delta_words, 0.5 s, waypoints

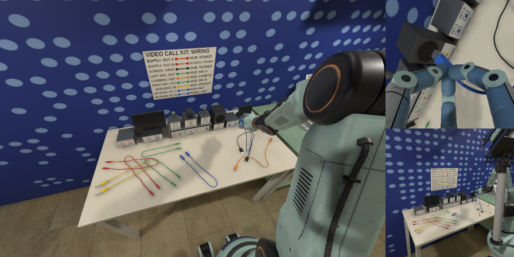R 299 505 577, -8 64 76, 10 77 -63, 1, tips 0 -10 147, 8 2 143, -7 2 143. Base. Head -14 44. Camera 731, 0 69 72, 100 0 0

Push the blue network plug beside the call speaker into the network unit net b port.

R right 108 up 31 away 28 tipaway 4 cw 4 tipright 2 close 1t500501500i493498496m507498495 B500500500
